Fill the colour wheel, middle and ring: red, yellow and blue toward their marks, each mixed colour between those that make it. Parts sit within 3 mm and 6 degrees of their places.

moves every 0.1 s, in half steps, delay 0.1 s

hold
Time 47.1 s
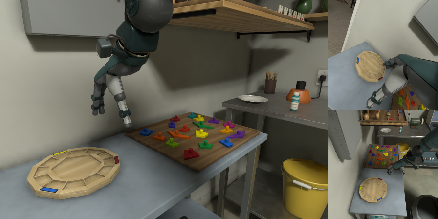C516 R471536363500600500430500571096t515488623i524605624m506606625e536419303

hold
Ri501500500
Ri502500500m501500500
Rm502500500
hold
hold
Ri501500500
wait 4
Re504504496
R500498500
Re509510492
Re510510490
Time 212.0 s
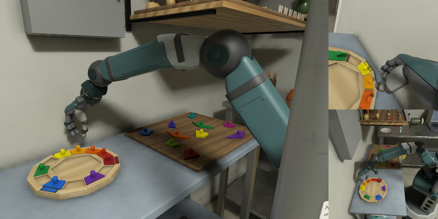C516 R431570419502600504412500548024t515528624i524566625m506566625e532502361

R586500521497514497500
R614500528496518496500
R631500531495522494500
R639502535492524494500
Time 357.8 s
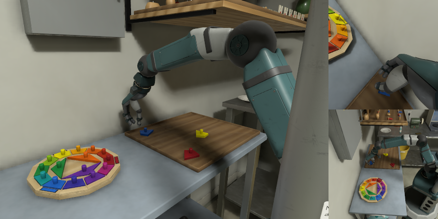C516 R476570454518598499425514565024t515527624i524567625m506566625e545501372

R535506561
R520504533501504499500
R511500515
hold
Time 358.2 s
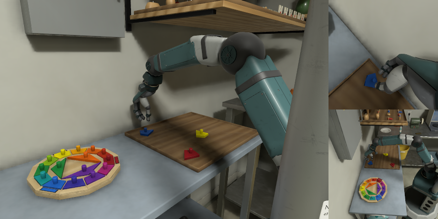C516 R481571465519598498429515569024t515527624i524567625m506566625e544504377

R501502501500500500500
hold
R500504500
R503522500
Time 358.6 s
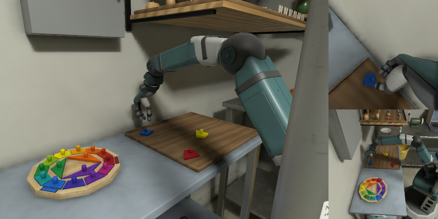C516 R482572466519598498429515569024t515527624i524567625m506566625e544504377

R506544500
R504550502
R500542500
R497532500
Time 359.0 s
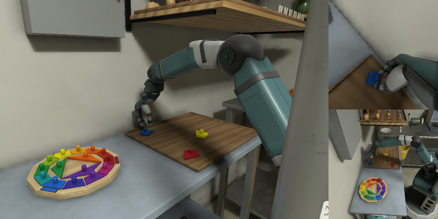C516 R482581466519598498429515569024t515527624i524567625m506566625e544505378

R497526500
R500514500
hold
hold
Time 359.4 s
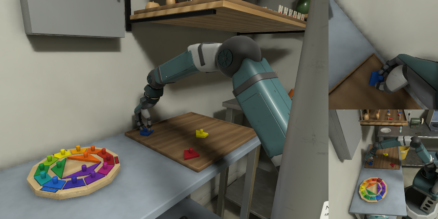C516 R482583466519598498429515569024t515527624i524566625m506566625e543505379

Rt500506500i500495500m500496500
hold
R501502501i500495500m500496500
R501502501t500505500i500495500m500496500
Rt500504500i500495500m500496500
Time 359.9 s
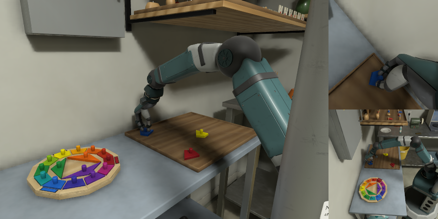C516 R482584466519598498429515569014t515533624i524561625m506562625e543505379

Rt500504500i500495500m500496500
Rt500499500i500501500m500496500
Rm500496500
R501502501m501496500
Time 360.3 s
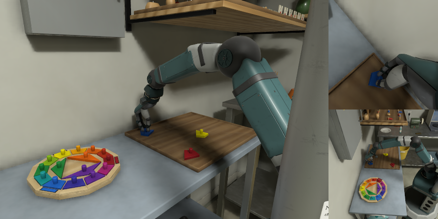C516 R482584466519598498429515569008t515534625i524559626m506557625e543506379

Rm501496500
R501500501t500503499i500499500m500500499
R503492500t501506499i500498500m499500499
R503484500
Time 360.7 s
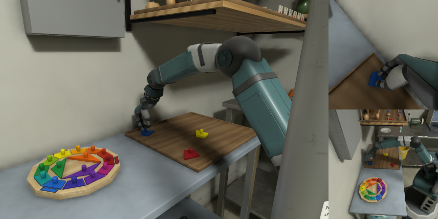C516 R482584466519598498429515569008t515534625i524559625m507555625e543505379

R503470500t500504499m500499500
R500460500t500503499i499497499m500498500
R500456500t500503499i499496499
R501460501
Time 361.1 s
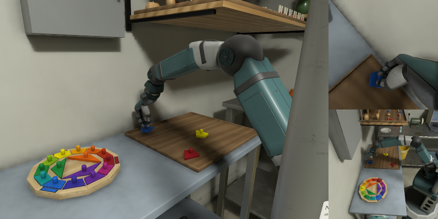C516 R482577466519598498429515569006t515536624i524559626m506554625e544504378

R501476501
hold
hold
R500490500499502501500
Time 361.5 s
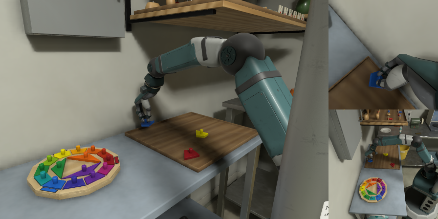C516 R482573466519598498429515569005t515536624i524559626m506554625e545504377

R501482501497506503500
R504480502491518505500
R504486502484532509500
R507492504477550513500
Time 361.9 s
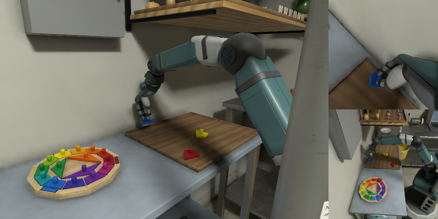C516 R483570466516598493435516574005t515536624i524558626m506554625e545504378

R511498506471566516500
R514502506467578517500
R513502505467584517500
R513502502468586516500
